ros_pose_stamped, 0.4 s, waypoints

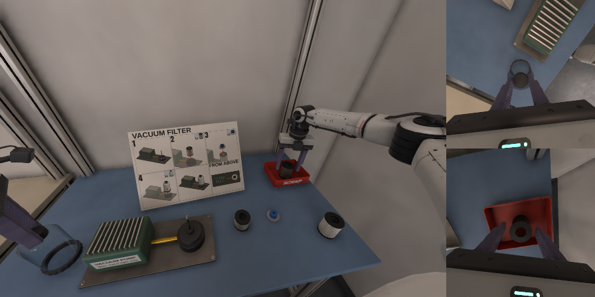R 525 -515 60, 0 0 -100, -51 -86 0, 78. L 491 313 155, 0 0 -100, -90 -43 0, 39. Base. Camera 152 -34 519, 77 -32 -56, -39 -92 0
right_pose: {position: {x: 0.5245, y: -0.5154, z: 0.0598}, orientation: {x: 0.964, y: -0.267, z: -0.001, w: 0.001}}
right_gripper: {position: 0.0776}
left_pose: {position: {x: 0.4907, y: 0.3128, z: 0.1550}, orientation: {x: 0.845, y: -0.534, z: -0.001, w: 0.001}}
left_gripper: {position: 0.0391}
base: {forward: 0.0000, left: 0.0000, turn_left: 0.000}

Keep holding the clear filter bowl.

right_pose: {position: {x: 0.5207, y: -0.5143, z: 0.0861}, orientation: {x: 0.964, y: -0.266, z: 0.000, w: 0.001}}
left_pose: {position: {x: 0.4907, y: 0.3127, z: 0.1549}, orientation: {x: 0.842, y: -0.539, z: -0.001, w: -0.001}}
left_gripper: {position: 0.0000}
base: {forward: 0.0002, left: 0.0003, turn_left: 0.000}
